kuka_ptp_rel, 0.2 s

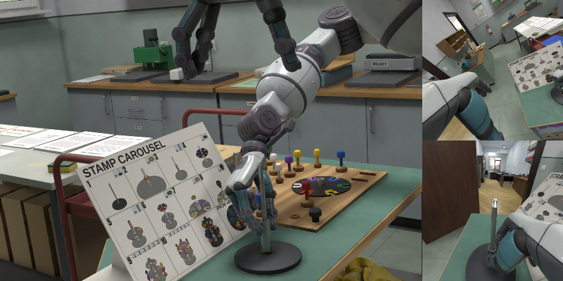R joints 108 15 -113 88 120 -24 -1, 617 241 83, -40 26 -88, 50 87 2, 5, tips 22 40 153, 24 76 155, 9 56 78. L joints 32 74 34 111 79 -102 11, 511 605 489, 0 0 -100, -100 0 0, 119, tips 21 14 152, 30 -130 154, 6 -130 154. Torso joints 498. Base. Camera 241 1377 590, 38 -89 -25, -93 -37 -10

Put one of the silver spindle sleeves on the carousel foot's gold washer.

R: PTP_REL {A1 -0.05, A2 -0.02, A3 -0.01, A4 -0.04, A5 -0.03, A6 0.02, A7 0.00}
R: GRIP(0.0)
R: SET_thumb({thumb_x -1.3, thumb_y -2.9, thumb_z 1.1})
R: SET_index({index_x -0.7, index_y 2.7, index_z 1.1})
